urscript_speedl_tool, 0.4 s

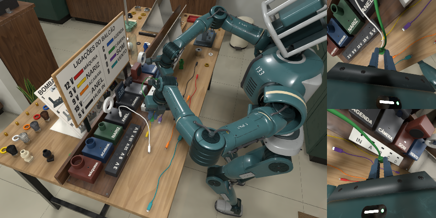R -25 723 893, -28 93 23, -40 -33 86, 12. L -48 722 629, -29 95 8, 92 25 29, 16. Base. Camera 886, 0 73 68, 100 0 0

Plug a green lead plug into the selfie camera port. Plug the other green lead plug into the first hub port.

speedl(in_tool([0.048, 0.049, 0.028, -0.07, 0.39, 0.56]), a=5) # right
rq_move(255) # right
speedl(in_tool([0.072, 0.012, -0.001, 0.06, 0.45, -0.44]), a=5) # left
rq_move(255) # left
set_base([0.000, 0.000, 0.000])
